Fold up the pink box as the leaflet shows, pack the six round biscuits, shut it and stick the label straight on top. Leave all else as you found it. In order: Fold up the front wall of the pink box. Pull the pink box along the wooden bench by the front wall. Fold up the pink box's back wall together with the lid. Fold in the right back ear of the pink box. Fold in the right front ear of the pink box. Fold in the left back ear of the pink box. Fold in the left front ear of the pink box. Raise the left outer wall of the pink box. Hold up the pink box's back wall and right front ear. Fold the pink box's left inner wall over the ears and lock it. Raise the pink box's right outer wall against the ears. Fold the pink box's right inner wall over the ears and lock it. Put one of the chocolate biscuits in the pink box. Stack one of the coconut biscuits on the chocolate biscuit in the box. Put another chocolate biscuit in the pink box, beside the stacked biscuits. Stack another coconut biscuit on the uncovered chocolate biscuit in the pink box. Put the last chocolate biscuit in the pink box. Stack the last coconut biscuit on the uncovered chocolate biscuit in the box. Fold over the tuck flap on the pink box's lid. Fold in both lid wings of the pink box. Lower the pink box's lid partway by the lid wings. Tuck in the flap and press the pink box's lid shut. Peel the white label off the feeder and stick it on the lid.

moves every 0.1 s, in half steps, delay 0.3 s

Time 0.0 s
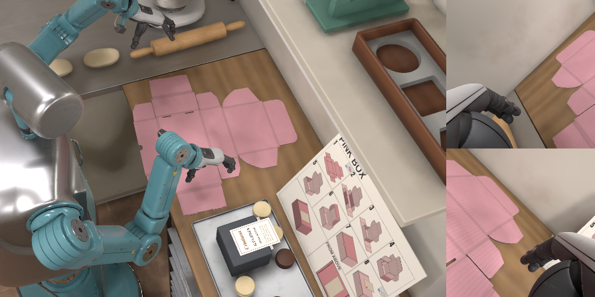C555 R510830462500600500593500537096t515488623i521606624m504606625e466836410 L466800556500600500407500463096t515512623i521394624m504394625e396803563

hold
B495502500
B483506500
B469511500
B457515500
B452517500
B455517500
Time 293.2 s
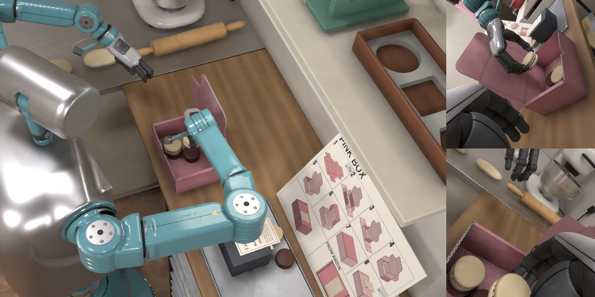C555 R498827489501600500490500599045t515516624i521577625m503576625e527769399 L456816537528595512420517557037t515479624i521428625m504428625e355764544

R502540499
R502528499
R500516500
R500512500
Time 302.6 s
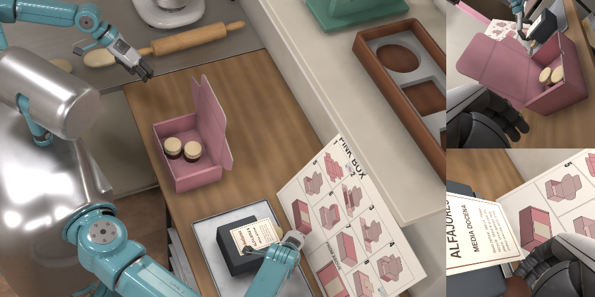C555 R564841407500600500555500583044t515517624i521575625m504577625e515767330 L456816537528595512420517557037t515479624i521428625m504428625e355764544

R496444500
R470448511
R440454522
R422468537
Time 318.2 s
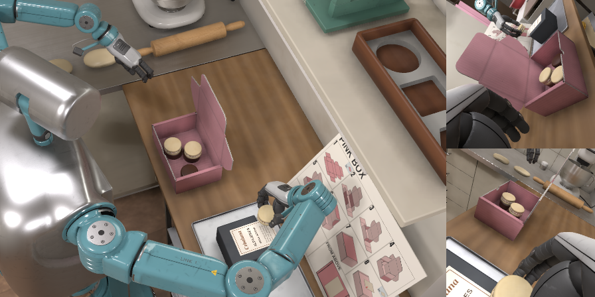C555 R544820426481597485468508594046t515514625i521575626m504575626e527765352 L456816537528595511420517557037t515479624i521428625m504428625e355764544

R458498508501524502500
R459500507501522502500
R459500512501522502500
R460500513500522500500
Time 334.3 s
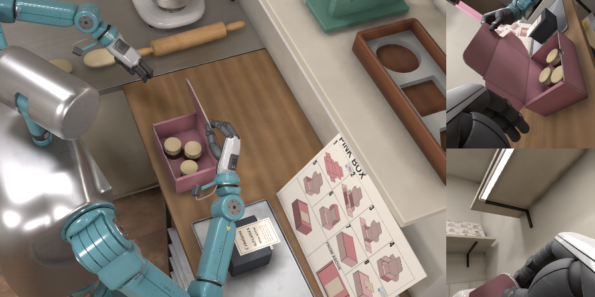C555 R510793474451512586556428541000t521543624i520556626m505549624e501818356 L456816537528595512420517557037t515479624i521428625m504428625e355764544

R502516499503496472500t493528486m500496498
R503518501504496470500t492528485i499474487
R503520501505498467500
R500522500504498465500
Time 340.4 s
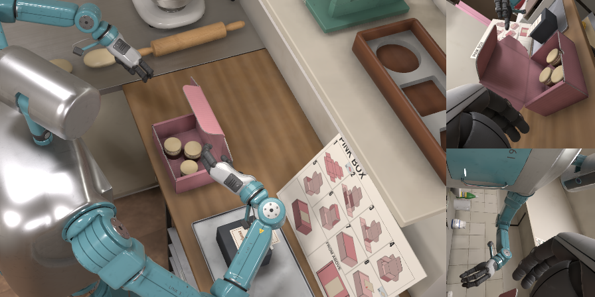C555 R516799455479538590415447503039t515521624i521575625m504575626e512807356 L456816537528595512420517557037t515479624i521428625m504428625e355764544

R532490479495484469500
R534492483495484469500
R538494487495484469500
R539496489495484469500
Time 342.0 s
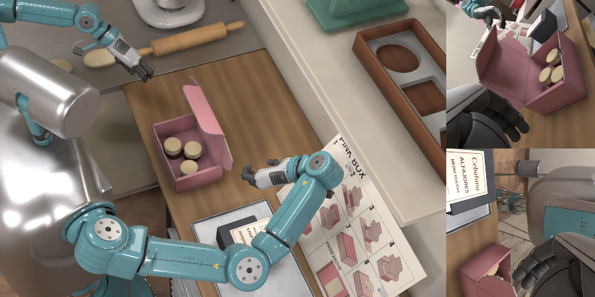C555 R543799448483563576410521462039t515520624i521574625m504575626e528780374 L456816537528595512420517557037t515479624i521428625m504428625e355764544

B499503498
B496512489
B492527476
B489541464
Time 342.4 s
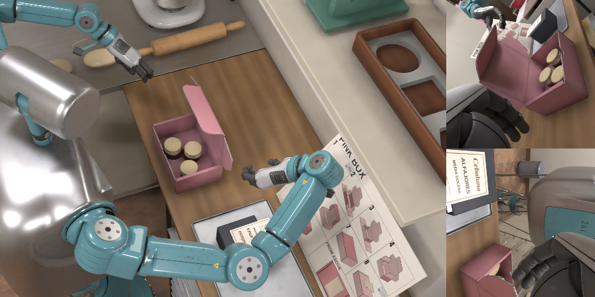C555 R543799448484563576410521462039t515520624i521574625m504575626e528780374 L456816537528595512420517557037t515479624i521428625m504428625e354764544

B487550458
B486552456
B488547460
B490536468
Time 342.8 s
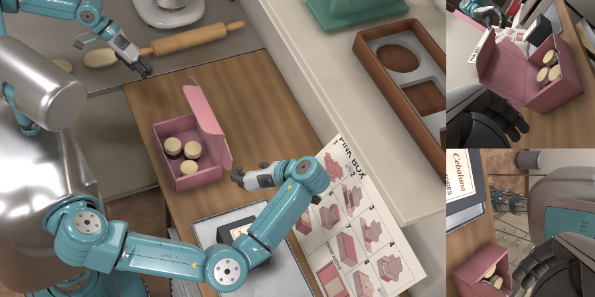C555 R533799446491563577407521471039t515520624i521574625m504575626e511780373 L455816543529595509426517565037t515479624i521428625m504428625e355764560

B494522481
hold
hold
hold
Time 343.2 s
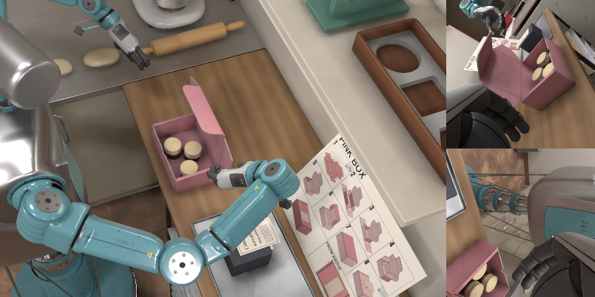C555 R521799447499564577404522481039t515520624i521574625m504575626e493780375 L454816550530595506432517572037t515479624i521428625m504428625e356764577

hold
hold
hold
hold
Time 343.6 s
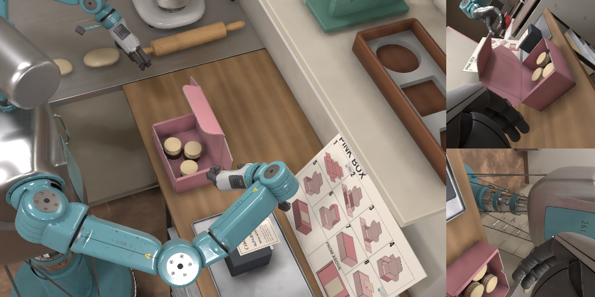C555 R522799446499564577404521481039t515520624i521574625m504575626e494780375 L455816549530595506432517571037t515479624i521428625m504428625e356764576

L509490500503514497500t500502500i500498500m500498500
L516482502505528491500
L521476502506536489500
L522476499506536489500
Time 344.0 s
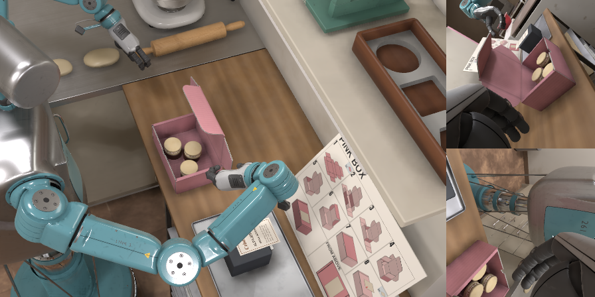C555 R522799446499563577404521481039t515520624i521574625m504575626e493780375 L455815549531595506435517574037t515479624i521427625m504427625e357764576

L521476497506536489500
L523476497508536488500
L523478497509536490500
L524478496507536490500
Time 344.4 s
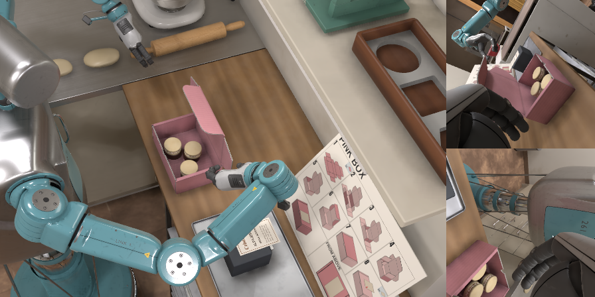C555 R522799446499564577404521481039t515520624i521574625m504575626e493780376 L460810549540592500458518589040t515481624i521426625m504426625e363766578

L524480496507534490500
L524480494506534489500
L524480494506536489500
L525482493507536490500
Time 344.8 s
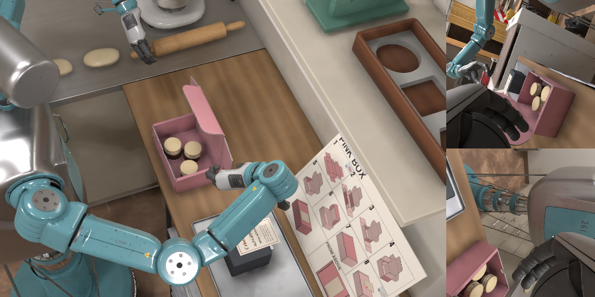C555 R522799446499564577404521481039t515520624i521574625m504575626e493780376 L465805548546589494483515597040t515481624i521426625m504426625e372769579

L527484492509534490500
L528484490509534490500e554500494
L528484490506534489500
L526486489506536489500
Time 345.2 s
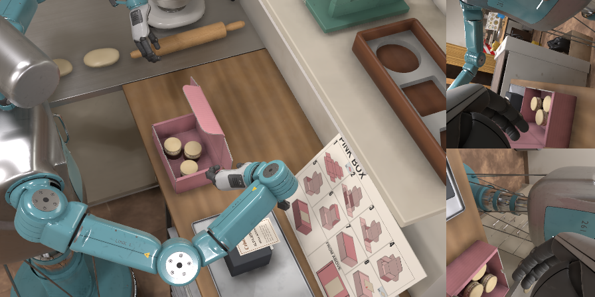C555 R522799446499564577404521481039t515520624i521574625m504575626e493780376 L470801547550585486510511599040t515481624i521426625m504426625e383771578

L527490488507536490500
L529490487509534490500
L528492485509534490500
R500500500 L528494485508536488500
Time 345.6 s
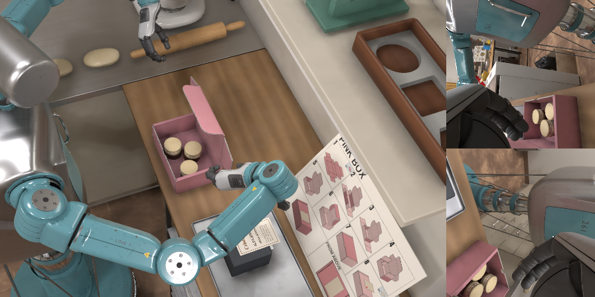C555 R522799446499564577404521481039t515520624i521574625m504575626e493780376 L476798544552582476536504593040t515481624i521426625m504426625e395771576

R501502508496500500500 L528498485506536489500
R503506516489500500500 L528502483507534490500
R505506522487500499500e510480522 L528506483507534490500e550488476
R505506522487500499500 L527510482508534488500
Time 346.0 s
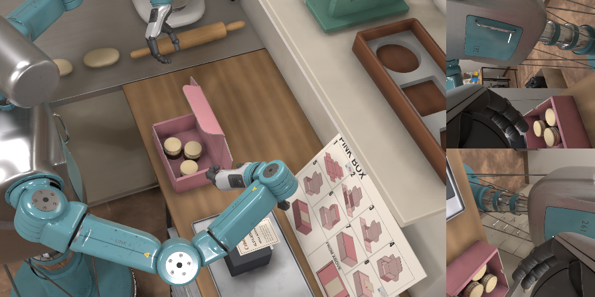C555 R522799446499564576404521480039t515520624i521574625m504575626e494780376 L482797541551579467559496581040t515481624i521426625m504426625e407771572

R504506520487500499500 L525512482508536488500
R503508521487500499500e507480525 L523516483507534490500
R505508522488502499500 L521520484506524493500
R504506520489502500500 L517522484505514496500
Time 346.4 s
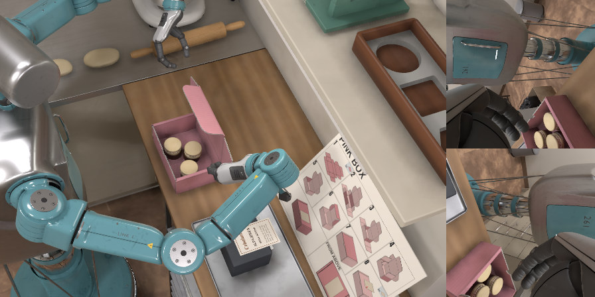C555 R523801451498571570404519478039t515520624i521574625m504575626e496776382 L487799537548577458576487563040t515481624i521426625m504426625e417769566

L509514490501506497500
R500500504497500499500
L500500500500500500500
hold
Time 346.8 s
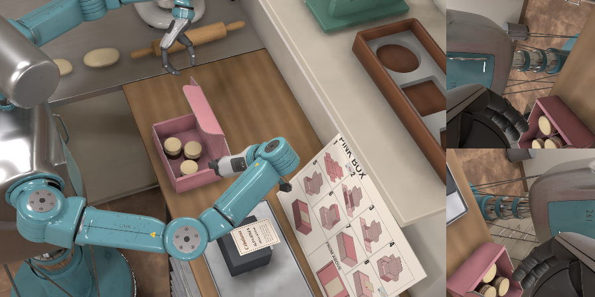C555 R524802454499576565404518478039t515520624i521574625m504575626e497773387 L491802534545577454583483552040t515481624i521426625m504426625e423769562

hold
R498518514 L512518488501500497500
R494534527501502497500 L524534474503502497500
R496540530 L525540472
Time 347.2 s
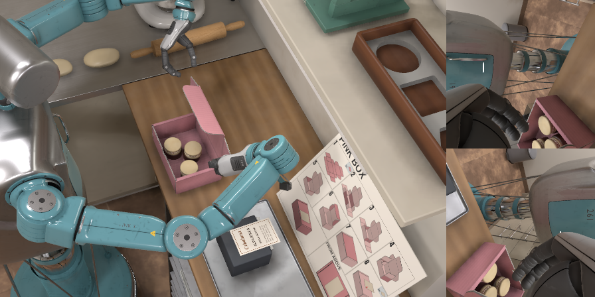C555 R524802454500576564404518478039t515520624i521574625m504575626e497773387 L491802534545577454583483552040t515481624i521426625m504426625e423769562

R500532524 L521532478
R499522518 L513522485
R499514513 L508514492
hold
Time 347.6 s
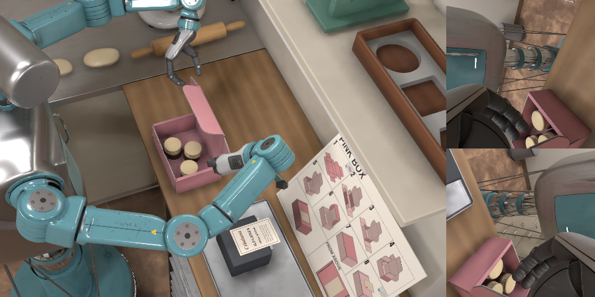C555 R523810460501576565404519478039t515520624i521574625m504575626e496776390 L496810528545577454584481551040t515481624i521426625m504426625e427772558

hold
L500500500
hold
hold
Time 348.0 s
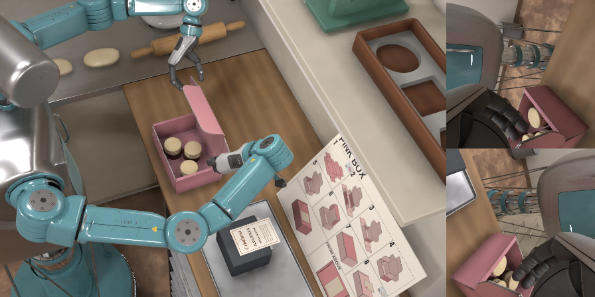C555 R523811461501576565404519478039t515520624i521574625m504575626e496777391 L496811528545577455584481551040t515481624i521426625m504426625e428773557

Rt500505500i500495500m500494500 Lt500495500i500505500m500505500
hold
Ri500495500m500494500 Lm500505500
Rt500504500i500495500m500494500 Lt500496500i500504500m500505500
Rt500503500i500495500m500494500 Li500504500m500505500
Rt500504500i500495500m500494500 Lt500497500i500504500m500505500
Rt500504500i500495500m500494500 Lt500497500i500505500m500505500
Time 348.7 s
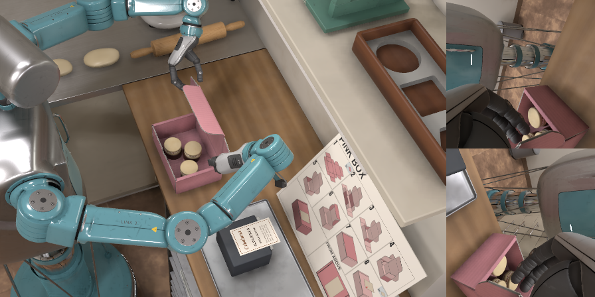C555 R523811461501576565404519479029t515524624i521569625m504568626e496777391 L496811528545577455584481551031t515476624i521430625m504431625e428773557

Rt500504500i500495500m500494500 Lt500496500i500504500m500505500
Rt500504500i500494500m500494500 Li500505500m500505500
Rt500504500i500494500m500494499 Lt500496500i500505500m500505500
Rt500504500i500494500m500494499 Lt500496500i500505500m500505500
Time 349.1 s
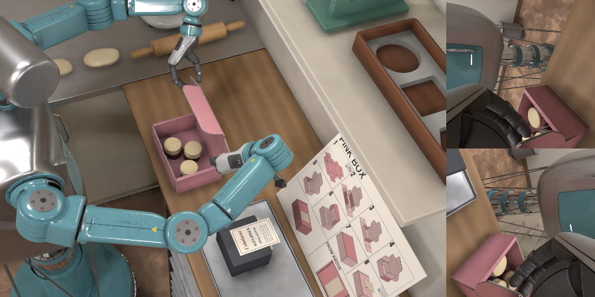C555 R523811461501576565404519479018t515529624i521563626m504561626e496777391 L496811528545577455584481551022t515473624i521436625m504437625e428773557

Rt500504500i500494500m500494500 Lt500496500i500505500m500505500
Rt500505500i500494500 Lt500496500i500505500m500505500
Rt500505500 Lt500496500i500505500m500505500
Rt500505499i499495498m500498499 Lt500496500i500505500m500505500
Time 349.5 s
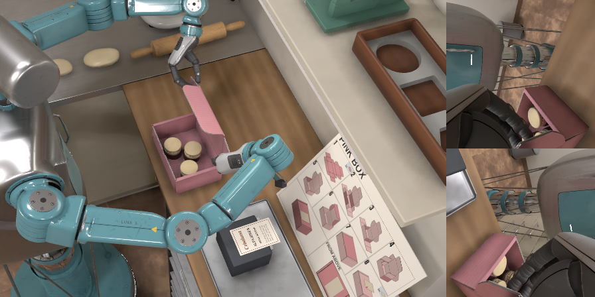C555 R523811461501576565404519479007t515533624i521556626m504554625e496777391 L496811528545577455584481551011t515468624i521442625m504443625e428773557

Rt501516494i499489495m500494497 Lt500496500i500505500m500501500
Rt503527487i498482491m500490494 Lt500499500i500502500m500501499
Rt504530485i498481490m501489494 Lt501489496i499507496m500505497
Rt503531485i498480490m501488494 Lt502477490i498515492m501509495
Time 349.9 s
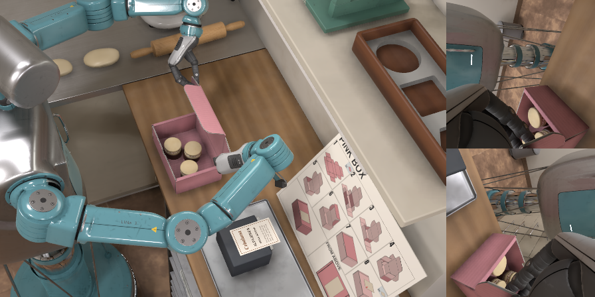C555 R523811461501576565404520479001t515536625i521551626m504551626e496777391 L496811528545577455584481551002t515464624i521447626m504448626e428773557

Rt503530486 Lt504469485i498519489m501511494
Ri498480490
Li500520490
Li499519490
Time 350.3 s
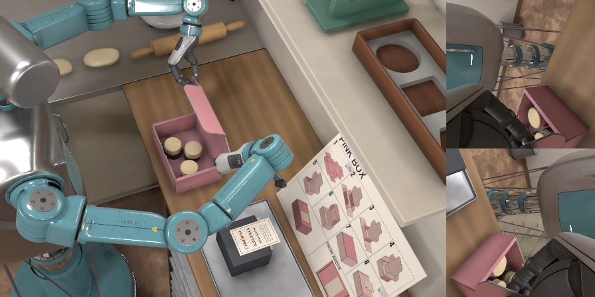C555 R523811461501576565404519478000t516537624i520549625m508550625e496777391 L496811528545577454584481551000t515462623i519449625m505449625e428773557

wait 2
Rt504531485i498482491m497488493
hold
R502500499
Rm500489494
hold
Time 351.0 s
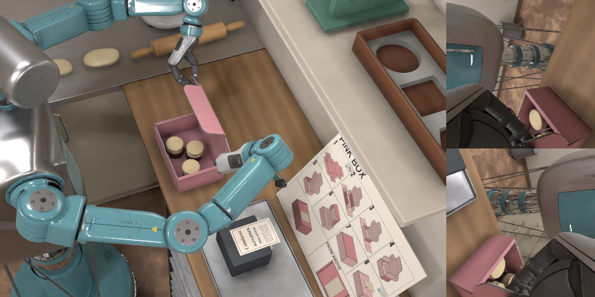C555 R523811461501576565404519478000t515537624i521549625m506549625e496777391 L496811528545577454584481551000t516461623i520449625m505449625e428773557

hold
R497500497500512500500 L497500499500488500500
R494500496500524500500m497488493e497506460 L494500496500476500500
R491500495500532500500 L491500495500466500500
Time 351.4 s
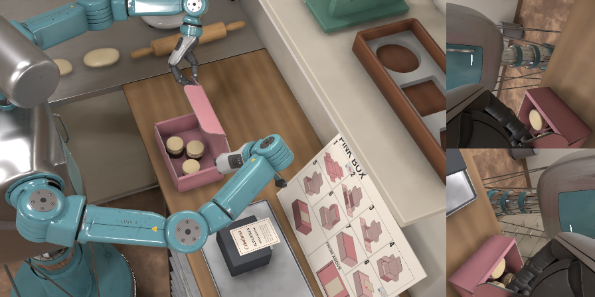C555 R523811461501576565404519478000t516537624i522549625m508549625e496777391 L496811528545577454584481551000t516461623i520449625m505449625e428773557

R489500496500536500500 L489498496500462500500
R488500497500538500500 L489498494500462500500e452504534
R488500497500536500500 L487498495500464500500
R488498497500534500500 L486498493500468500500
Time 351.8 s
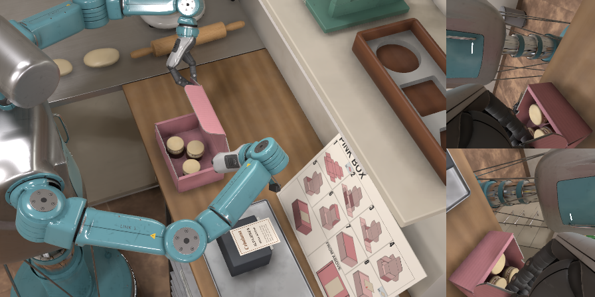C555 R522811461514576563402519498000t515537624i522549625m506550625e495779382 L495811527554577465571481568000t515462623i520449625m505449625e420776563

R488500497498530501500t506531485i498484492 L486500493500470500500
R492500497500520500500 L492500497500480500500
hold
hold
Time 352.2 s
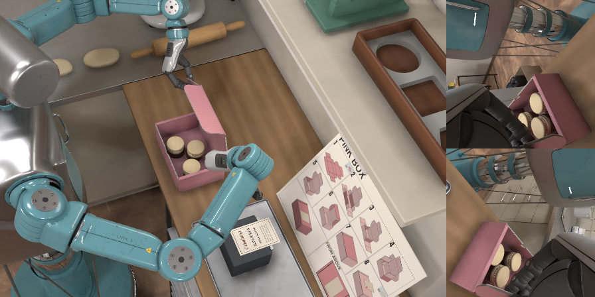C555 R520811461526576559404519518000t515537624i522549625m506551626e493781374 L494811525560577476556481580000t515462623i520449625m505448625e412776568

Ri499483491m499486492
hold
R498500496499506498500 L498500501501494497500
R496500500502516495500i498485493 L497500497502484495500
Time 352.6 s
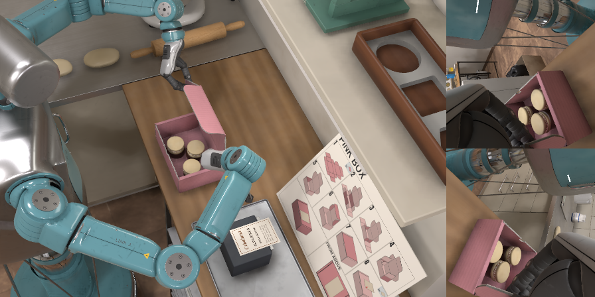C555 R519811461529576558405519523000t514537624i521549625m506551626e492781373 L493811525561577479552481583000t515462623i520449625m505448625e411776568

R490502502503522497500 L494500492500478496500
R486500502503526501500 L492500486497474499500
R484500503503528507500t507532485i499484492 L492500486493472503500
R485500505504528509500 L491500484491472504500
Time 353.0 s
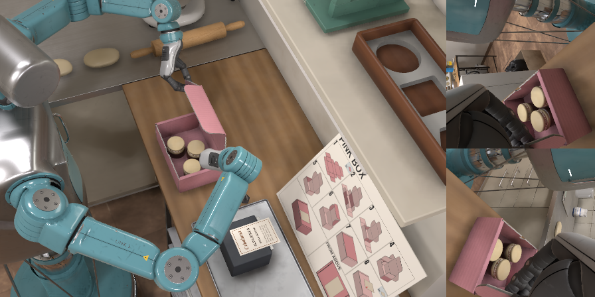C555 R518811461535575556407520531000t515537624i520549625m506551626e491781370 L493811524564575485544480587000t515462623i520450625m505448625e408777570

R484500507504528509500 L491500484491472504500
R482500508504530509500 L492500482490470502500e481494511
R482500508506530508500 L494500481490470502500
R483500510508528508500 L494500481490472502500i499517492m500511495
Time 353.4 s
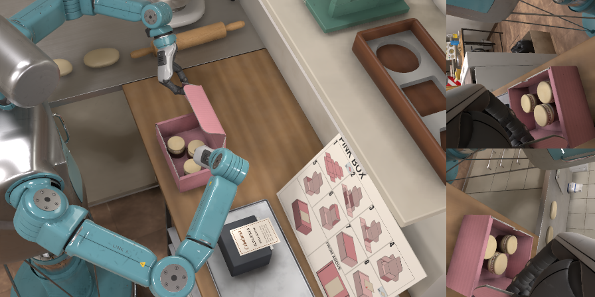C555 R515811462542576549415514552000t515537624i520549625m505550625e490782366 L491811521564576495524486596000t515462623i520450624m505448625e404778572

R484500509508528508500 L496500482490472502500
R485502511508530508500 L498500481489470500500
R486500513508530508500 L498500481491470500500
R486500513508530508500 L498500481491470500500
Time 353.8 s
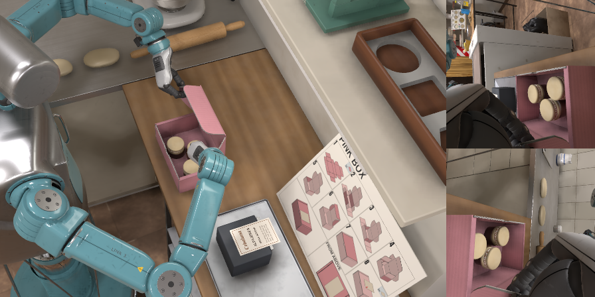C555 R512811464548577543428507569000t515537624i520549625m505550625e488783362 L490812518564577503503494600000t515462623i521450625m505448625e401777573

R489500514508530508500 L501500482490470498500
R489500514509528505500 L503500481490472498500
R489500516509526505500 L503498481490474498500
R491500515508526503500 L503498483490476498500
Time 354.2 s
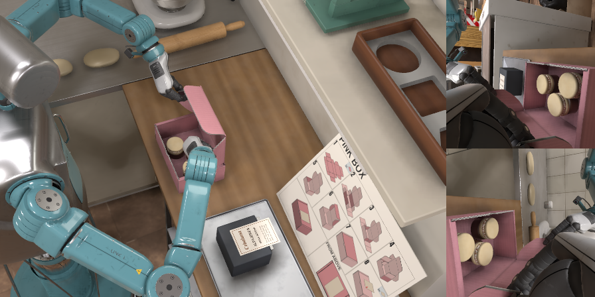C555 R510811466552577536444499583000t515538624i520549625m505550625e487785361 L490811514563577512482500598000t515461623i521450625m505448625e400777573

R494500511508524503500 L502500486492476497500
R494500511505522502500 L503500488495476498500
R495500509503518501500e501508513 L502500490497482499500
Lt505472486m500512493
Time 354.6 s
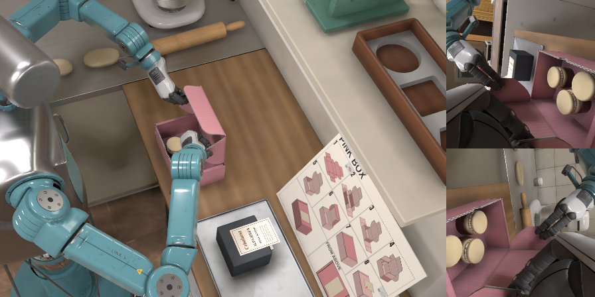C555 R508811469556577531458494590000t515538624i520549625m505550625e486788363 L491811512562577517467506594000t515461623i521450625m505448625e400780572

hold
R500500500
hold
R500500500502502499500m500486491 L499500498500498500500m498513492
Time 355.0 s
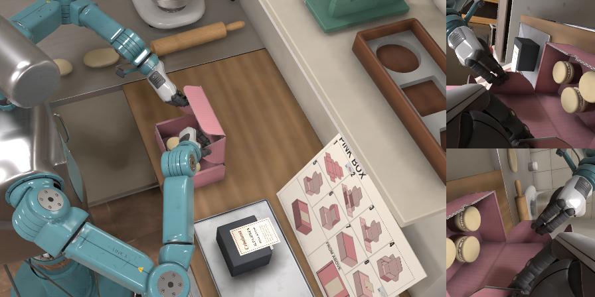C555 R508811469558577527465493593000t515538624i520549625m505550626e487789365 L491811511561577521459507591000t516461623i521450625m507449625e401782571

R494504501502506495500 L496504495502494495500
R489506500504508489500e487530501 L491506491504492489500
R482510499506508484500t507530485m501487492e476548500 L487510490506490484500m502509495
R481514497509508481500e465558496 L485512491508492479500
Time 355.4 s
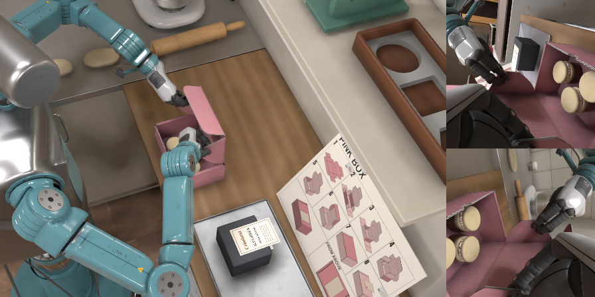C555 R507811470560576527467493594000t515538624i520549625m504550626e486790365 L491812510561576522458507590000t515461623i521450625m503449625e401783571

R478518494511506475500e457562491 L481516491508494474500
R479520492513504475500m500486491e450562485 L479520492508498474500
R482520493511500475500e447558484 L482520493509500476500m501511494
R479518498510498478500e422582502 L486518493510500478500
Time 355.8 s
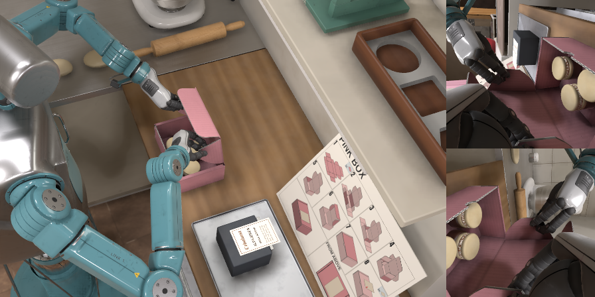C555 R504814469570565528470491595000t515538624i520550625m505550625e480801364 L488814508570565530454509589000t515461623i521450625m503448625e398790570

R481518497508498479500e377616524 L486518493508500479500
R484520494508502479500e343624541 L487520495508500479500m503510495
R487524490507502477500e339596543 L485522496507500477500
R488524492509502476500e361562531 L487524495509498476500
